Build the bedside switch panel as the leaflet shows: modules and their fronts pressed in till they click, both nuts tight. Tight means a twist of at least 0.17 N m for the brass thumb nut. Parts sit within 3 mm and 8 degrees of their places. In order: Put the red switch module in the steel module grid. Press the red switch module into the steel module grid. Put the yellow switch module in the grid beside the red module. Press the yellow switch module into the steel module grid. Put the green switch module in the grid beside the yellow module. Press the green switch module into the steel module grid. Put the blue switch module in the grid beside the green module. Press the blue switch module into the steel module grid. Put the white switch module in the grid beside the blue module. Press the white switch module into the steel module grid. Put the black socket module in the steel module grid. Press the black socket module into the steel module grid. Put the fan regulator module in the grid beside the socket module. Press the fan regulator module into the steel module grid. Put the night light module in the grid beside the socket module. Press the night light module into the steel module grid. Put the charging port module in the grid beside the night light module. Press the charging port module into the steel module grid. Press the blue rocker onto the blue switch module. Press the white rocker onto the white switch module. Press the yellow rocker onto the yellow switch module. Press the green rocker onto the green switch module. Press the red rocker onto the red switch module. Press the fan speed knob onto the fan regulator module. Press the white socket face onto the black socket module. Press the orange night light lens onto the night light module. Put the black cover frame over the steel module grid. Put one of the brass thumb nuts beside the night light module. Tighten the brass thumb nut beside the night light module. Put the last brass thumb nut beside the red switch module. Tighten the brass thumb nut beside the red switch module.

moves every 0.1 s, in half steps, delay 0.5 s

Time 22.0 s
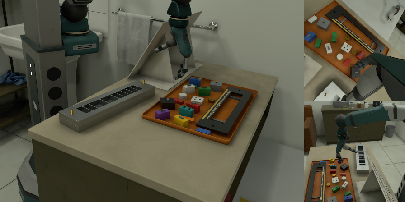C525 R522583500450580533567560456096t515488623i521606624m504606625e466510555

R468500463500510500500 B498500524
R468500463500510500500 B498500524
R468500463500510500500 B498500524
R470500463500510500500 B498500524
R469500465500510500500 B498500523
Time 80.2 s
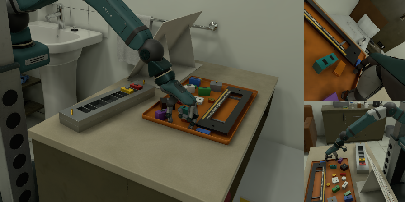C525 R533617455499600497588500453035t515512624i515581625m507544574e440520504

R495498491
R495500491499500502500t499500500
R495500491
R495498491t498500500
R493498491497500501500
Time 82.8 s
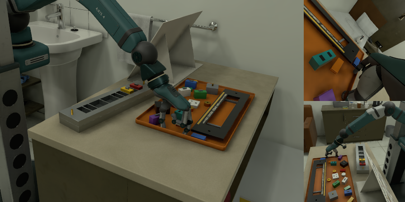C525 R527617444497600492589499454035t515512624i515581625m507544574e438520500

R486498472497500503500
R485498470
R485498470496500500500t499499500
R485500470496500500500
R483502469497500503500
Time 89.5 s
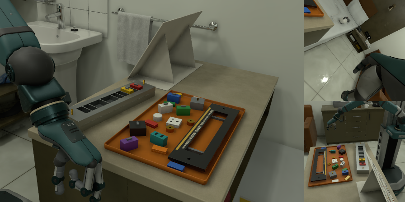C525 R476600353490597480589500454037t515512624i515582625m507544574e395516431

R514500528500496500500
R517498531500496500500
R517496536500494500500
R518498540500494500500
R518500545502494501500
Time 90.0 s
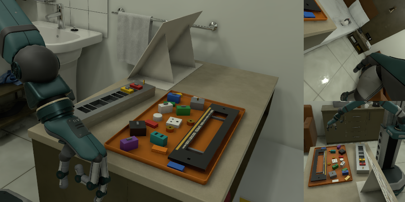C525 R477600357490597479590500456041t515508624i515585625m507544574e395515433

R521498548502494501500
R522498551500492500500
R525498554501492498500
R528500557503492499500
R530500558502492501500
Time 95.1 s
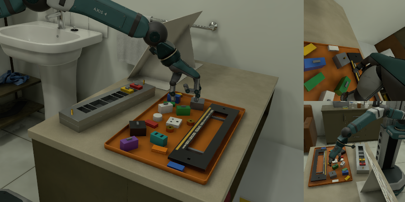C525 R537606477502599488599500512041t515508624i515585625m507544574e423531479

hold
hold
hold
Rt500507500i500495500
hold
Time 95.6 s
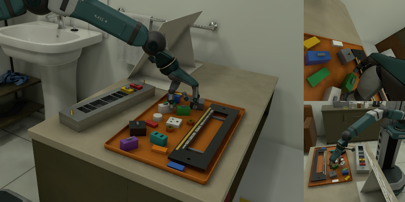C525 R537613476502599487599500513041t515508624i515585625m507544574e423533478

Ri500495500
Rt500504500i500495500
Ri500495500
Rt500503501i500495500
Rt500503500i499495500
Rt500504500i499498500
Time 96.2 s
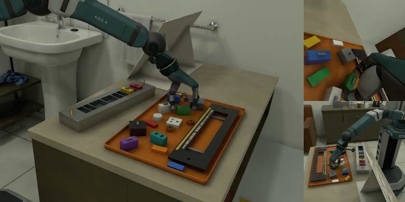C525 R537613476502599487599500513033t515514624i515581625m507544574e424534478

Ri500496499
Rt501511499i502488498m500500498
Rt502518497i503481496m500500497
Rt501519496i502481496m500500497
Rt501521495i502480495m500500497
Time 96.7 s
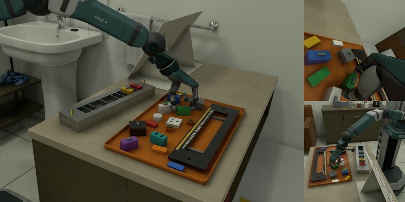C525 R537613476502599487599500513027t515517624i515575626m507544574e424534478

Rm500500497
Rm500500497
Rm500500497
hold
Rm500500497
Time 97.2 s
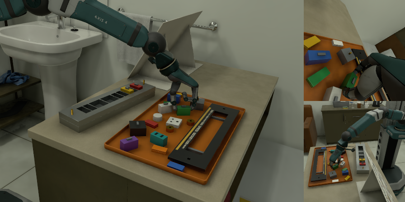C525 R537613476502599487599500513025t515519624i515573625m507544571e424534478

R500498500
R501494498
R501488498m500501498
R500482500
R500474500
R500468500
R500464500
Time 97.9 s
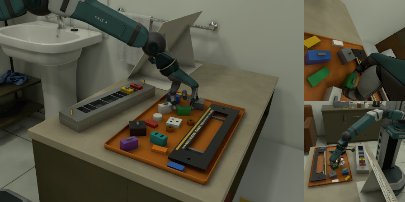C525 R537613476502599487599500513025t515519624i515573625m507544565e424534478

R501460498
R499458487500502500500
R494460473500504500500
R487468460500506500500
R483478449500508500500
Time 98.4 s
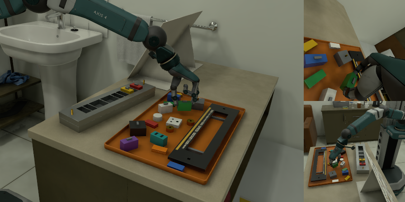C525 R537608476502599487599500513025t515519624i515573625m507545563e423532478

R478488440500508500500
R474494434499510502500
R471496431499510502500
R467496429500512500500
R462496425500512500500
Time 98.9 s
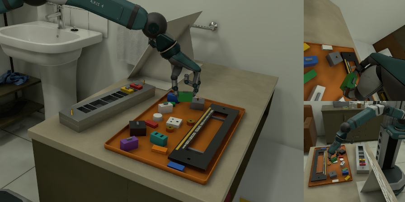C525 R536598471502599487599500510025t515519624i515573625m507545563e421526476

R458498426500512500500
R455496422500512500500
R450490422500514500500
R445490425499514502500
R442494427499514502500
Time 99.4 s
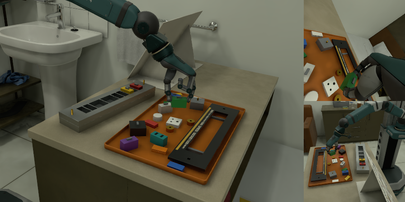C525 R530596456500599487600500502025t515519624i515573625m507545563e416519470

R435494429500514500500
R429494431500514500500
R427494432499514502500
R427498432499514502500
R423502435499514502500
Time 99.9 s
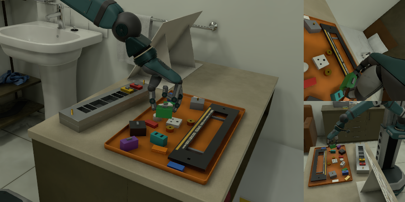C525 R517594434499599487599499489025t515519624i515573625m507545563e409510463

R419502440500514500500
R421500445500514500500
R422500449500514500500
R420500457499514502500
R418500463499514502500
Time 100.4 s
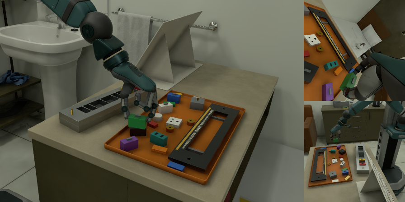C525 R499593416497599487597499476025t515519624i515573625m507545563e399501457

R423500467500512500500
R426502469499512502500
R427504471499512502500
R429504474499512502500
R432504480500512500500
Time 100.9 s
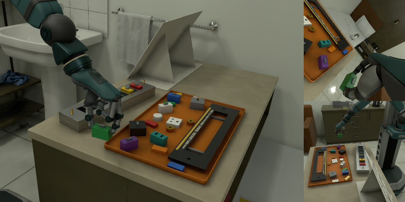C525 R478594403496599488593499464025t515519624i515573625m507545563e388494455

R435506483500510500500
R438506487499510502500
R444504489501508503500
R447504491501508503500
R454502491500508500500
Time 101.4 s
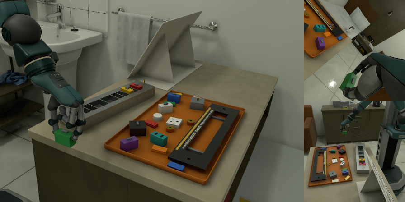C525 R459594395495599488589499454025t515519624i515573625m507545563e378488454

R460500492500506500500
R466500494499506502500
R471500496
R479500498500504500500
R486500498
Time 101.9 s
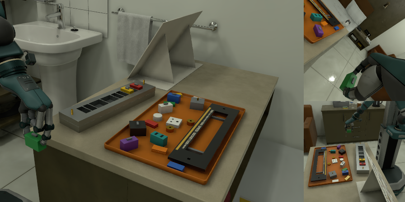C525 R443596393493599489584500446025t515519624i515573625m507545563e371485456

R490500498
hold
hold
hold
B502500500
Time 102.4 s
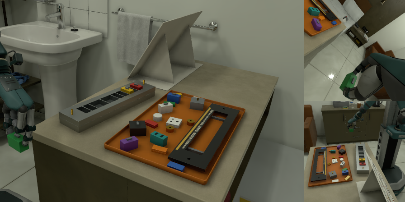C525 R435596391493599489582499442025t515519624i515573625m507545563e368483457

B508500500
B516500500
B525500500
B534500500
B542500500
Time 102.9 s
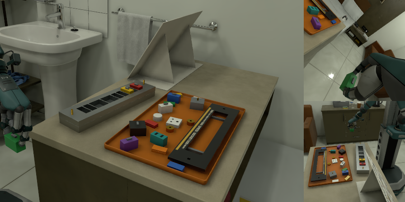C525 R434596391493599489581499442025t515519624i515573625m507545563e367483457

B548500500
B554500499
B560500499
B565500500
B568500500
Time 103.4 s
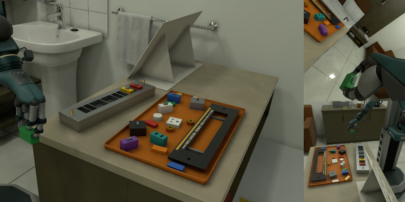C525 R440596402493599489581499442025t515519624i515573625m507545563e372483466

B571500499
B572500499
B572500500
B570500500
B569500499
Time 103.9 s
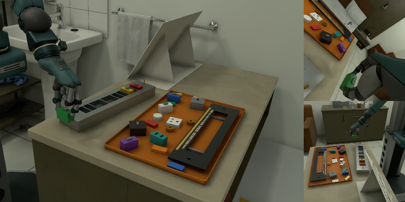C525 R454596429493599489581499442025t515519624i515573625m507545563e386483492

B565500499
B562500500
B557500500
B551500500
B543500500
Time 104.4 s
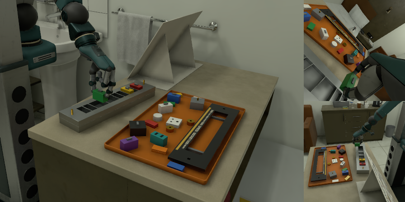C525 R472596462493599489581499441025t515519624i515573625m507545563e404483525

B535500500
Rt500520495 B527500499
B519500500
B510500500
hold
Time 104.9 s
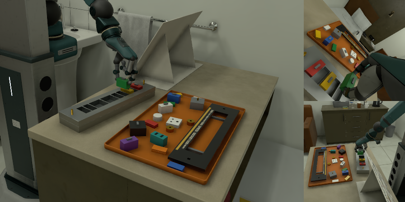C525 R487596489492599488581499441025t515519624i515573625m507545563e419483553

hold
hold
hold
R501504503
R501508503
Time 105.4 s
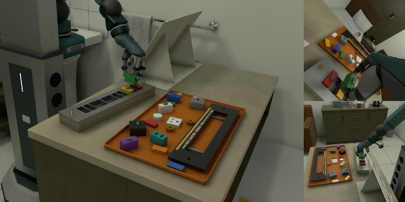C525 R492596499493599489581499441025t513519624i515573625m507545563e425483565

R499514506
R500518511
R502522512
R502522510503500499500t503520496
R502518510
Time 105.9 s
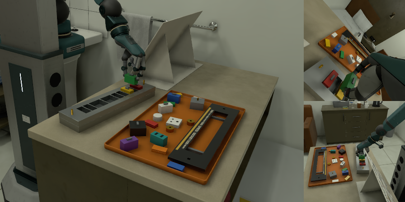C525 R492596499493599489581499441025t513519624i515573625m507545563e425483564

R501510507
R500504504
hold
hold
hold
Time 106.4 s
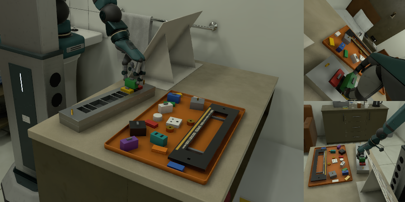C525 R492602501493599490581500441025t514519624i515573625m507545563e427484563

hold
R500500500501502498500
R498500504502504496500
R498502504502504496500
hold
R500504500
hold
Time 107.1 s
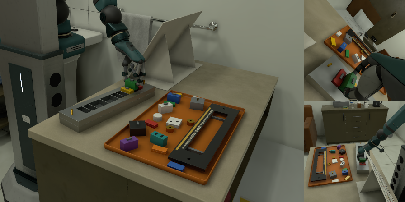C525 R492603502493599490581500441025t514519624i515573625m507545563e428485563

R500502500
R500504500
R500506500
hold
R500504500
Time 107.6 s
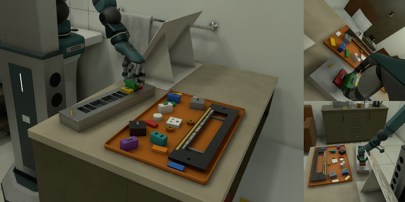C525 R492603502495599491580499439025t514519624i515573625m507545563e428485563

R500506500
R498506499
R500500500
hold
hold
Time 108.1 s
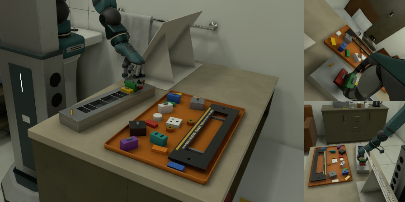C525 R492604502495599491580498439025t514519624i515573625m507545563e429485562

hold
hold
hold
R500500500498500499500
R499500497496500498500
hold
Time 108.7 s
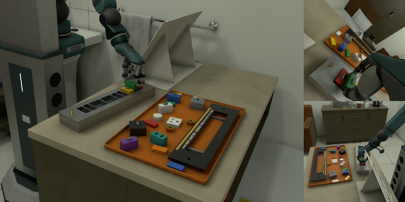C525 R492604502495599491580498439025t514519624i515573625m507545563e429485562

R501498498498500499500
hold
hold
R499500502
R499502502
R500504500
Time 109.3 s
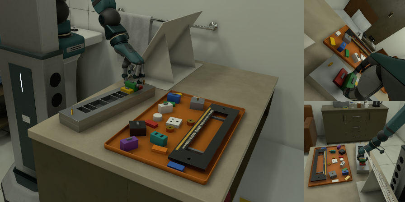C525 R492604502496599489580497440025t514519624i515573625m507545563e429485562

hold
R500504500
R499504502
R499504502
hold
R499504502
R499504502
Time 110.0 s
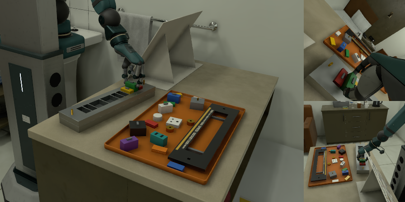C525 R492604502496599489580497440025t514519624i515573625m507545563e429485562

R499506502
R499506502
R500508500
hold
R500506500
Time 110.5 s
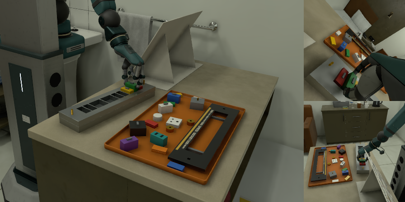C525 R492605502496599489580496440025t514519624i515573625m507545563e429485561

R499506502
R499506502
hold
hold
R500500500
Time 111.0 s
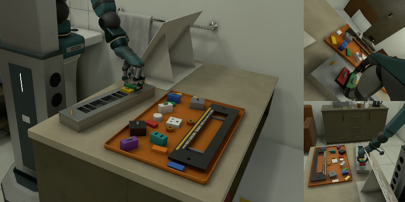C525 R492607502496599489580496440025t514519624i515573625m507545563e430486561

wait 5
Rt501510498i501490498
Rt500499500i500499500
Rt500498500i500502500
Rt500496500i500504500
Rt500494500i500506500m500499503
Ri500506500m500499507
Rt501498500i500503500m500498507
Rm499500506
R500498500m499500505
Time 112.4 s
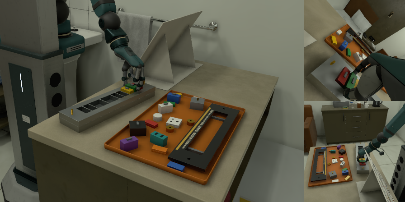C525 R492607502496599489580496440028t514517624i515575625m507545563e430486560

R500494500
R499490502m500500502
R499484502
R500482500
R500482500
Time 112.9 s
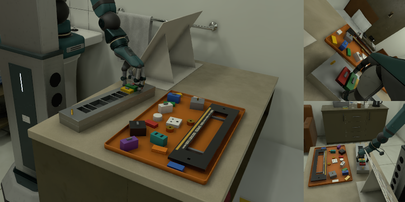C525 R492607502496599489580497440035t515512624i515581625m506543570e430486560

R500486500
hold
hold
hold
Rt500512500i500488500
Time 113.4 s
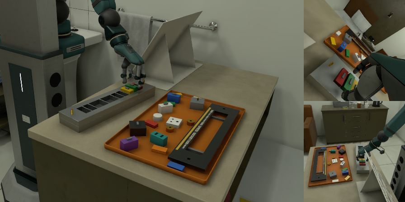C525 R492604502496599489580496440035t515513624i515581625m506543574e429485562

hold
Rt500511500i500488500
Rt500509500i500489500
Rt500508500i500495500
Rt500503500i500495500
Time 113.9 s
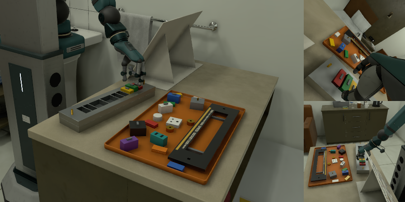C525 R492602502496599489580497440034t515513624i515581625m506543574e428484563

Rt500503500
Rt500503499i501494499
Rt500502500i500499500
hold
hold
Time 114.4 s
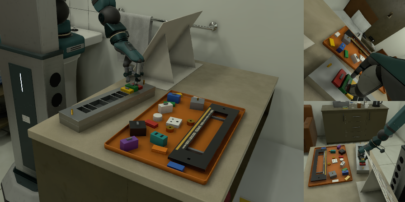C525 R492602502496599489580497440009t515529624i515564626m506543574e428484563

Ri500501500
hold
R502502501
R502504501
R500506500
R500506500
R500504500
R500504500
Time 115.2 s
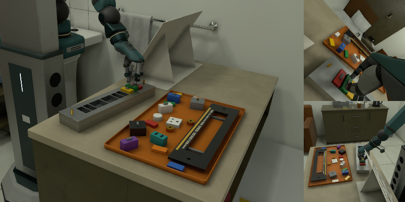C525 R492602502496599489580496440006t515532624i516561626m506543574e428484563

R500506500
R500508500
hold
R500510500t500501500
hold
R500512500
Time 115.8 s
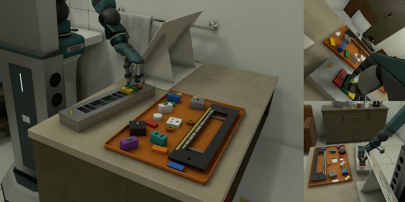C525 R492604502496599489580496440006t515531624i516561625m506543574e428485562

Ri499501500
R500514500
R500512500
R500512500i499502500
R500514500t500501500
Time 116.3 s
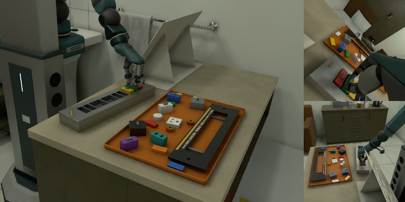C525 R492604502496599489580496440006t515531624i516561625m506543574e429485562

R500516500
R500518500
Ri500500501
R503520499i500499500
hold
hold
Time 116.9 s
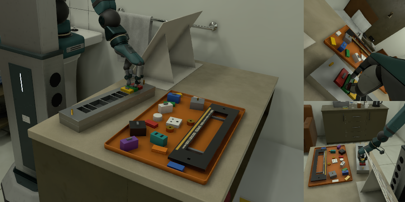C525 R492605502496599489580496440006t515532624i515562625m506544574e429485561

R500520500t501501500
hold
hold
R501508498t502500501
R501496498
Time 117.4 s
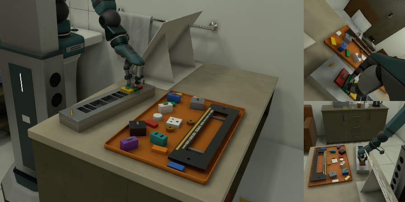C525 R492605502496599489580497440006t514532624i515561625m506543574e430486561

R504474495
R509454493
R513456490t499500499
R513474490500500500500
R509490493
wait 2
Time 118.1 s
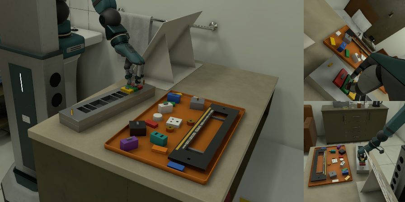C525 R493603501496599489580497440006t516532625i515561625m506543574e428485562

hold
B498500500
B491500500
B481500500
B471500500
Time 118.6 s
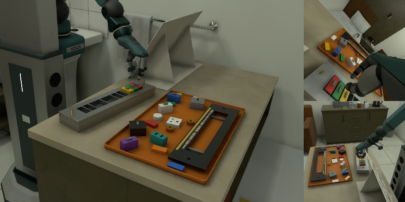C525 R495597500496599489580497440006t515532624i515561625m506543574e427484564

R499500497 B461500500
B453500500
B446500500
B440500500
B435500500
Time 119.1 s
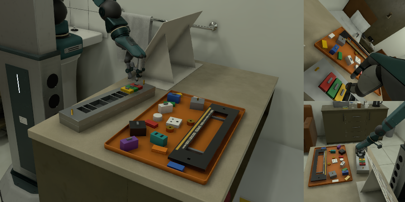C525 R492597495496599489580497440006t515532624i515561625m506543574e425484561

B431500500
B430500500
B430500500
B432500500
B434500500
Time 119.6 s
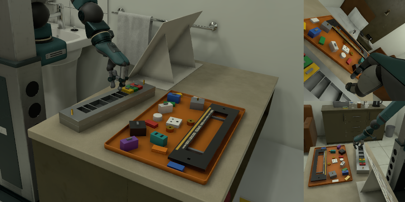C525 R479597471496599489580497440006t515532624i515561625m506543574e412484538

B439500500
B444500500
B452500500
B460500500
B470500500
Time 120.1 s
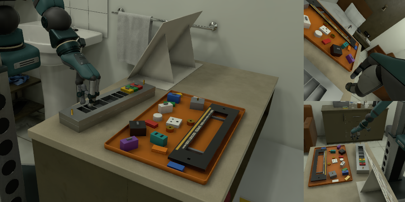C525 R461597438496599489580497440006t515532624i515561625m506543574e395484506

B479500500
B489500500
hold
hold
hold
